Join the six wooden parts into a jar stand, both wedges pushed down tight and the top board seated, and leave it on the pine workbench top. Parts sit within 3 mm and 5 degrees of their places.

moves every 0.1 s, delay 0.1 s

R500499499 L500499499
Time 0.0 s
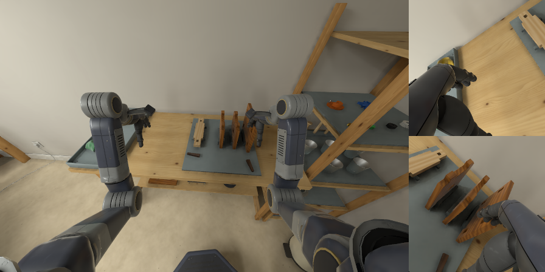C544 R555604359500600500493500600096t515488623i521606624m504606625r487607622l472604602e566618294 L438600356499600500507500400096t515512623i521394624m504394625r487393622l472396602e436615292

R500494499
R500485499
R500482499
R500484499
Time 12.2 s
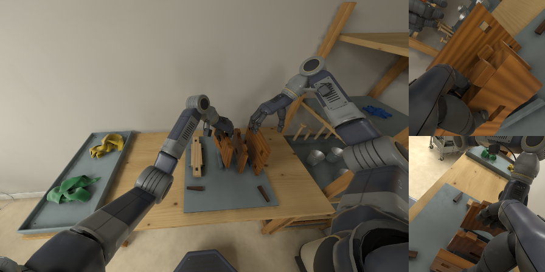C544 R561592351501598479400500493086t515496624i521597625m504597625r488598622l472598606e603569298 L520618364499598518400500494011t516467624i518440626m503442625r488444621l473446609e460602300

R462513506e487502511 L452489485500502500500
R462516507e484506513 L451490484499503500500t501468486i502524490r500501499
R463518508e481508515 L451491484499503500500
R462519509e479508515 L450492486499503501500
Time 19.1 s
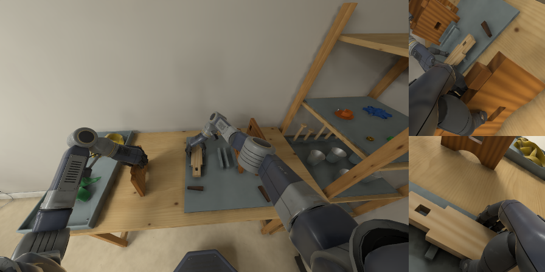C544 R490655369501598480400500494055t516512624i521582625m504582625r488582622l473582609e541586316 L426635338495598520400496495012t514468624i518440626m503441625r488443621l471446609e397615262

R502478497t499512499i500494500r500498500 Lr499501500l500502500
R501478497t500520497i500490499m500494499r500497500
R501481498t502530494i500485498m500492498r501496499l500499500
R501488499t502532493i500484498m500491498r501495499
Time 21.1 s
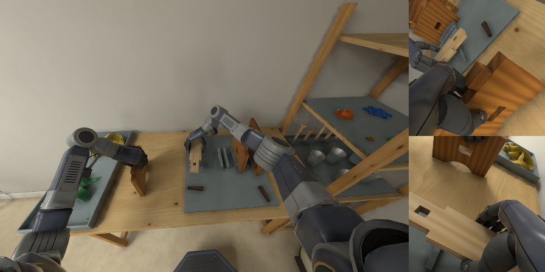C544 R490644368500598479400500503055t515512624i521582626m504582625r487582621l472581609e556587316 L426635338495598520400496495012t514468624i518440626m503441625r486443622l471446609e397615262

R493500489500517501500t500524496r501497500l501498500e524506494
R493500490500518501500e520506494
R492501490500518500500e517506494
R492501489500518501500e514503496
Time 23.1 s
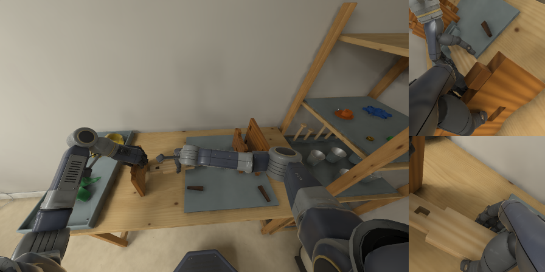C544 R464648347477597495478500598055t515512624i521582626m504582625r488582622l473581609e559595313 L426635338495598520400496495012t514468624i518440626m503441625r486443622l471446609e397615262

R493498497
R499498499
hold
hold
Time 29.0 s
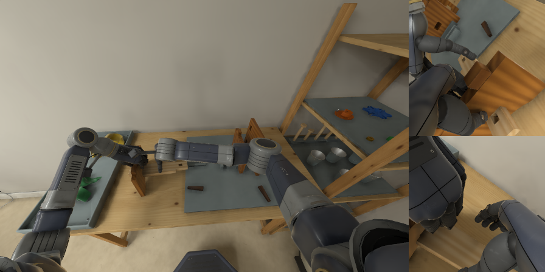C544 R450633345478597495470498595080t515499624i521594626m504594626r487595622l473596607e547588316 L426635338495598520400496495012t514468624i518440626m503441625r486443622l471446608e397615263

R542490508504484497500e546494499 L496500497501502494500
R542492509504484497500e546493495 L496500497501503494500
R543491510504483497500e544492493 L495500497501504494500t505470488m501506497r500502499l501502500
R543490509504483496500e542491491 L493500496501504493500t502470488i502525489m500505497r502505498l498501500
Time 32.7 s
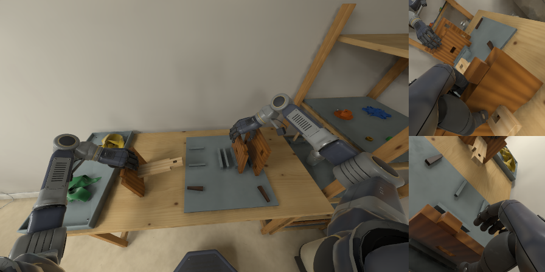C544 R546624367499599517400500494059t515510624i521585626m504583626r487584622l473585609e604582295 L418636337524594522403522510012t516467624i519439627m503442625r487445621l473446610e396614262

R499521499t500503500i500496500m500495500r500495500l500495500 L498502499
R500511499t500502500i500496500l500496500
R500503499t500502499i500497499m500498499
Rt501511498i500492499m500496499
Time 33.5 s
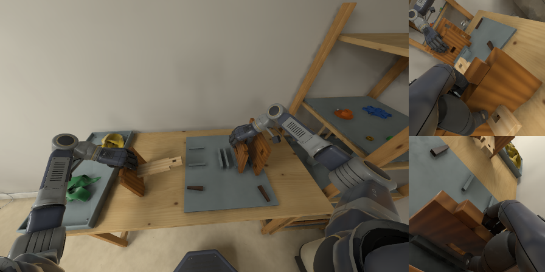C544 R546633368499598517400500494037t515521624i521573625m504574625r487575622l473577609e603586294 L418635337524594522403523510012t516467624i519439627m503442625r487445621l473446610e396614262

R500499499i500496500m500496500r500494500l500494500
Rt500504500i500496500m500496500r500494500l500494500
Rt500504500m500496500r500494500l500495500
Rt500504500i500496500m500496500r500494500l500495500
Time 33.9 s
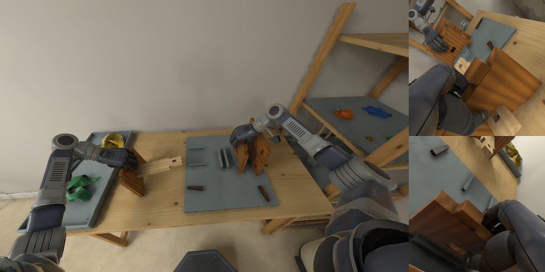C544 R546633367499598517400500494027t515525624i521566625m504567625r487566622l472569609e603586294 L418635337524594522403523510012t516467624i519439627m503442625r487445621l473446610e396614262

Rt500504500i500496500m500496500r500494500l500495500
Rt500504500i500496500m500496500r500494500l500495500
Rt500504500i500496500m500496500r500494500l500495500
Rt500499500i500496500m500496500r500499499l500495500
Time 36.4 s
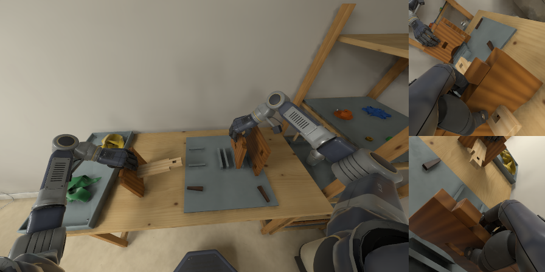C544 R540620366501599517400502492012t517531624i523558626m504557625r488557621l473555609e602580297 L417636337524595522403522510012t515467624i519439627m503442625r487445621l473446610e395614262

R452501483500496497500e483496516 L498500496
R451501483500496497500e478495518 L498500495
R451501484500496496500t501531486r500498500l499501500e474494520 L497500495
R452501485500496496500e472494520 L497500495
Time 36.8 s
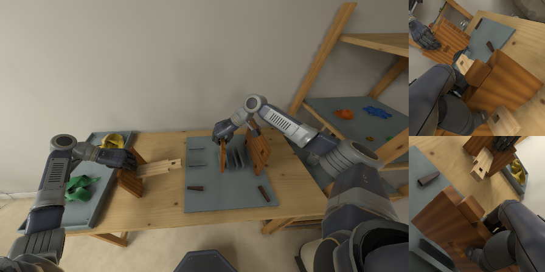C544 R516621358506598518402509485011t516532624i516559625m504557625r488556620l474553608e592577306 L417636335524595522403522510012t515467624i519439627m503441625r487445622l473446610e396614261

R453501484500496497500e470494519 L498500496
R453501484500496497500e468494517 L499501497
R453501484501496497500t500531486i504478490r500498499e464494517
R454501486501496497500e462494515
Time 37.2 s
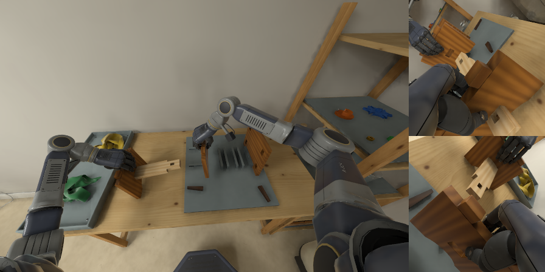C544 R495622352511598518403514479011t516532624i516559625m504557625r488555621l473555608e578574314 L416635335524594522403523510012t514468624i519439627m503441625r487445622l473446610e395614260

R460504488500497498500e464497511
R467507490500498499500e470501507 L501501498
R477509492t499531487e478503505
R485508494
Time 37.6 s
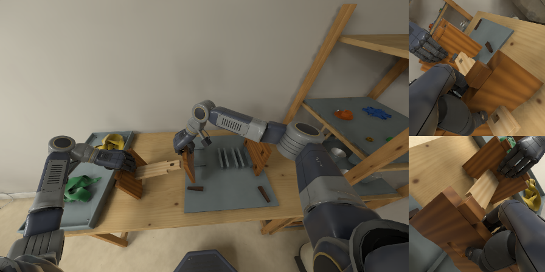C544 R480625348513597518405517475012t515532624i517559625m504557625r488555621l473555608e567574317 L416636335524594522403523510012t514468624i519439627m503442625r487445621l473446610e396615260

R493503497
R498500498
hold
L501501498
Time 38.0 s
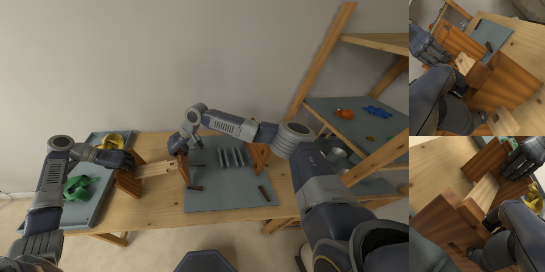C544 R475626347513597519405517475012t515531624i517559625m504557625r487556621l473555608e564574318 L416635335524594522403523510012t514468624i519439627m503442625r487445622l473446610e396614260

hold
hold
R502498499
hold
R502498498
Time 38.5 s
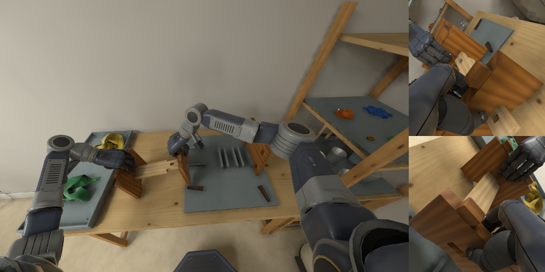C544 R475626347512597519405517475012t515531624i517559625m504557625r487556621l473555608e564574318 L416635335524594522403523510012t514468624i519439627m503442625r487445622l473446610e396614260

hold
Rt499531486
R501498499500500499500 Lt500470488m501504499r500503499
R500497497
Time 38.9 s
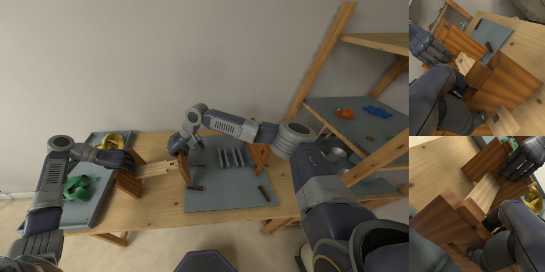C544 R475626347513597519405517475012t514531624i517558625m504557625r487556621l473555608e564574318 L416635335524594522403523510012t514468624i519439627m503442625r487445622l473446610e396614260

R499496494500500499500
R498495491500500498500
R497494491500500498500
R497494491500501498500
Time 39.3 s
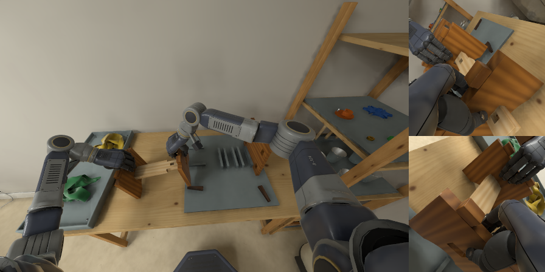C544 R474625344515597518405520475012t514531624i517558625m504557625r487556621l473555608e563572319 L416635335524594522403523510012t514467624i519439627m504441625r487445622l473446610e396614260

R498494491
R499495492500500499500
Rt499531487i502478490
hold
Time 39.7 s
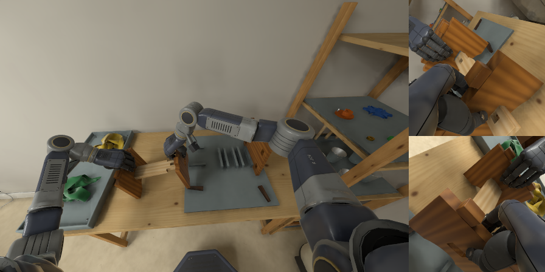C544 R474624342517597518405521475012t514531624i519558625m504557625r487556621l473555608e562571319 L416635335524594522403523510012t514467624i519439627m504441625r487445622l473446610e396614260

R500499499i500480491
Ri496486494
R500499498500501500500
R499499498501504501500t503533486i501482492m500492496
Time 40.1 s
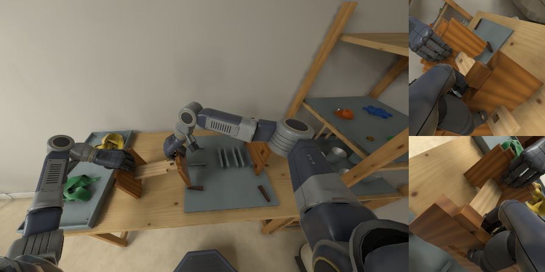C544 R473624342517597518405521476012t511530624i520557625m504557625r487557621l472556609e562571319 L416635335524594522403523510012t514467624i519439627m504441625r487445622l473446610e396614260

R498500498501504501500
R499499498t504533486i499483493
R498499498
R497499498
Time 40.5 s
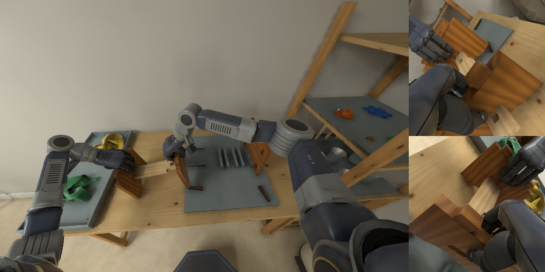C544 R472624342517597518404521479012t512530624i522557625m504557625r487557621l472556609e562571319 L416635335524594522403523510012t514467624i519439627m504441625r487445622l473446610e396614260

R497500498
R497500499
R498499499
R497499498t505533486i498484493r501496498
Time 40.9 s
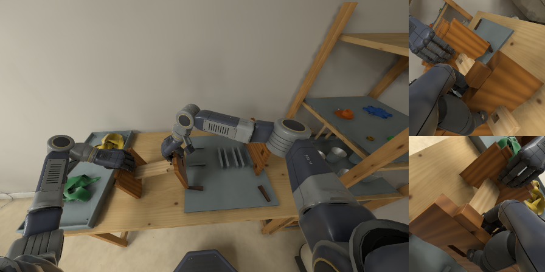C544 R471625342517597518404521479012t512530624i522557625m504557625r487557621l473556609e560571319 L416635335524594522403523510012t514467624i519439627m504441625r487445622l473446610e396614260

hold
hold
hold
R493499498501504500500e492495501 Lt501470488m500505498
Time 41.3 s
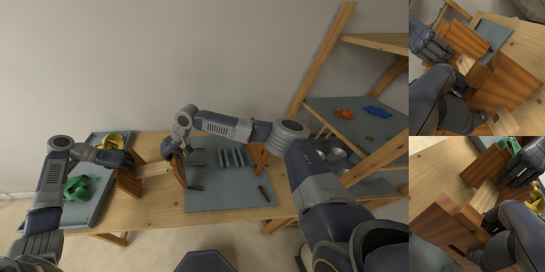C544 R470625341517597518404521479012t513530624i522557625m504557625r488556621l473555609e559572319 L416635335524594522403523510012t514467624i519439627m504441625r487445622l473446610e396614260

R486500497501506499500e486494501
R483502496501504500500e483498501 L502501498500501501500
R484504495501502501500t505533486l499500500e487503500 L504501499500501503500
R491505496500501503500e495506500 L508499500499501505500
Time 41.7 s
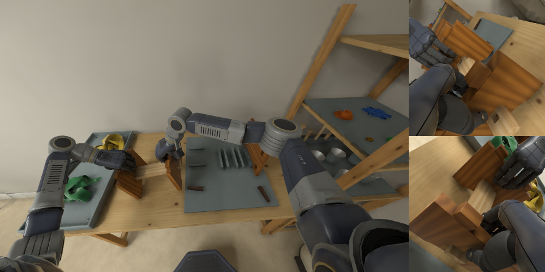C544 R463628340518597518403521486012t513530624i522557625m504557625r488556621l473555608e553572320 L417636335523595522403521510012t514467624i519439627m504441625r487445621l473446610e396614260

R498506498500502505500 L511498502499501507500
R505506499500502507500 L514497503499501509500
R509505499500502508500 L516496504500502509500
R511504499499502507500 L516496503500502509500e498493508
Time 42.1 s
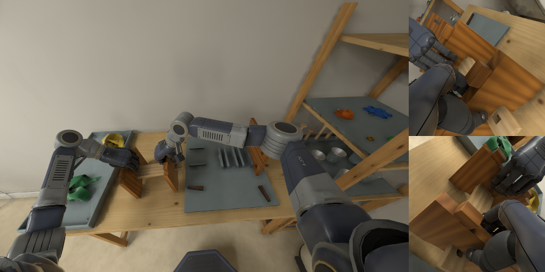C544 R463630340511598517402513488012t514530624i522557625m504557625r488556621l472556609e557574319 L420634336513597520401511511012t515468625i519440627m504441625r487445622l473446610e396614262

R509503499499502507500t506533486i498483492l501499500 L514494502500501508500
R507502499500501506500 L510494501500501506500t501469487m500504498l504501499
R505501498500501505500 L508496500500501503500
hold
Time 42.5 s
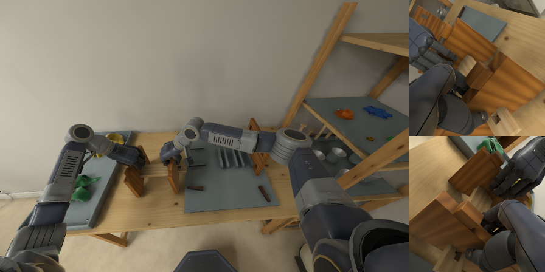C544 R466632340501599516400503491012t515530624i524557625m504557625r488556621l473556609e566580317 L425634337503598520401500513012t514468625i519440626m504441625r487445622l475446609e395612265

R501499498 Lr501504498l499501499
hold
L502498498500500500500l498500500
hold
hold
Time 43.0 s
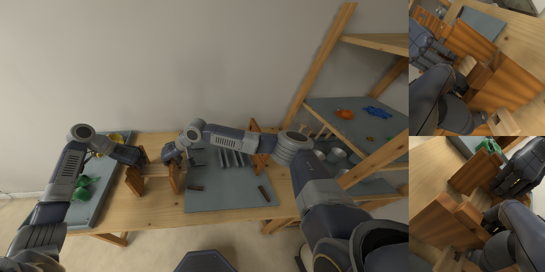C544 R466633340501599516400502491012t515530624i524557625m504557625r488556621l473556609e566581316 L425634337502598519401500513012t514468625i519440626m504442625r487445621l474446609e396612265

R501499499501500502500 L502497499500500499500
R502501499501500504500 L501497499500500498500
R502503498501500503500 L501499499500501498500i500524490l503502499
R501503499 L501501499
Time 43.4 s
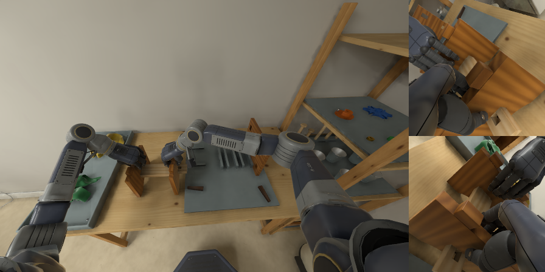C544 R466634340498599516400499491012t515530624i524557625m504557625r488556621l473556609e568583315 L425633337504598519401501513012t514468625i520440626m504442625r487445622l474446609e396612265

R501502499 L502501499
R501501499 L502501498i498522490l500500499
R501500499 L502500498
Lt501469487i500524489m500503499r500503499l498499500
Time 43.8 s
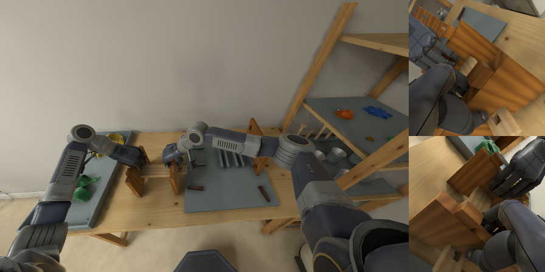C544 R466635340498599517400499491012t515530624i524557625m504557625r488556621l473556609e568583315 L425635337504598519401502513012t514468625i516441626m504442625r487445621l475446608e396612265

Li504526488l498498501
Li502525489
Lt500468486i499522490
R501501499t503518495i498491497m500496499r500498499 L501501498t499483495i500511496m500501500r500502499
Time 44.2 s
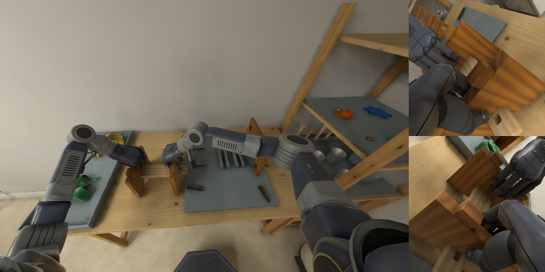C544 R466635340498599517400499491012t515530624i524557625m504557625r488556621l473556609e567583316 L425635338504598519401502513012t516469625i521441626m503442625r486445621l474444609e396612265

Rt501500500i500499500m500499500r500499500l501500500 Lt500501500i501500500m500500499r501500500l501501500
Rt500499500i500502500m500502500r500502500l500502500 Lt501502500i503499500m500499500r500499500l501499500
Rt500498500i500503500m500503500r500503500l500503500 Lt501503500i501498500m500497500r500497500l500498500
Rt500497500i500504500m500504500r500504500l499504500 L501500499t500503499i500497499m500496500r500495500l500496500
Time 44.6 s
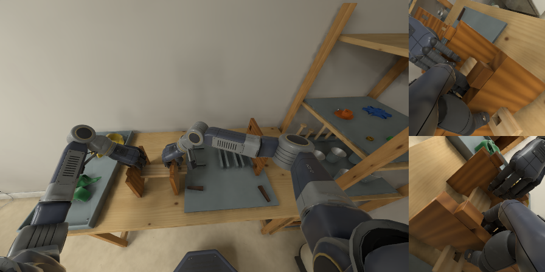C544 R466635340497599517400499491015t515527625i524558625m504558625r488557621l473556609e567583316 L425635338505598519401502513016t516471625i520440626m503442625r487445621l474444609e396612265

Rt500494499i500508500m500509500r500509500l500508500 Lt500505499i500491499m500492500r500490500l500490500
Rt500488499i499515500m500516500r500514501l500520500 Lt499512499i500485499m500485500r501486500l498483501
Rt500491500i498514500m500515500r500512501 Lt499511500i500486500m500486501r500483500l499486501
Rr500511501l500513500 Lt499507500r501488500l499488500
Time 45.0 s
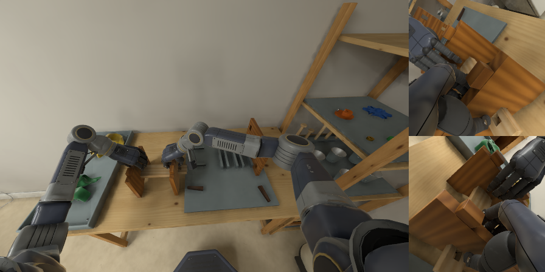C544 R466635340498599517400499491031t515521624i524568625m504568625r488567621l473567609e567584316 L425635337505598519401502513031t516477624i521431625m503432625r487434621l473433609e396612265

Ri498504500 Lm501496500l500493499
hold
hold
Lt500499500
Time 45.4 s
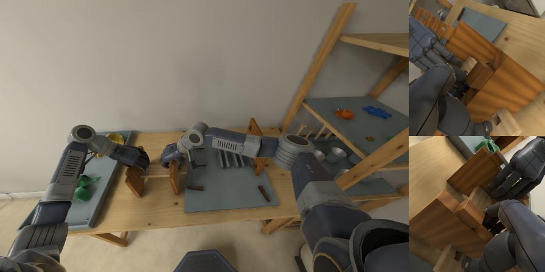C544 R466635340498599517400499491047t515516625i521577625m504577625r488577622l473580609e567584316 L425635337505598519401502513047t515484624i521422626m504422625r488422621l472420609e396612265

Rt500501500
R501495499 L501495499
R501488499 L501488499
R501481498e500488503 L502481498
R501475499e500484504 L502475498e489484504
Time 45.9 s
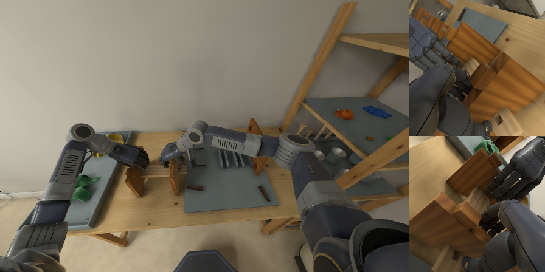C544 R466633340498599517400499491046t515516625i521577625m504577625r488577622l473580609e568583316 L425633338505598519401502513046t515484624i521422626m504422625r488422621l472420609e395611266

R501472499 L501471498e485478504
R501470498 L501469499i500501500e484475505
R501472498 L501471499e486477505
R501476499 L501476499e490481504
